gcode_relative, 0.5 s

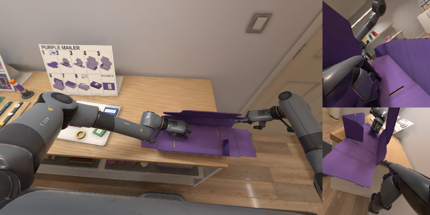R 519 -442 836, -1 -5 -100, 29 96 -6, 58, tips 17 19 108, 33 143 97, 6 44 75, -13 40 66. L 437 -97 833, 1 -48 -88, -2 88 -48, 0, tips 23 -44 81, 24 -50 125, 6 -44 75, -13 -40 67. Base. Camera 123 6 1503, 59 5 -81, 8 -100 0

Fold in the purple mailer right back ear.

T1 G91 G1 X-35.4 Y3.0 Z0.9 A0.1 B0.0 C-3.2 S58.4
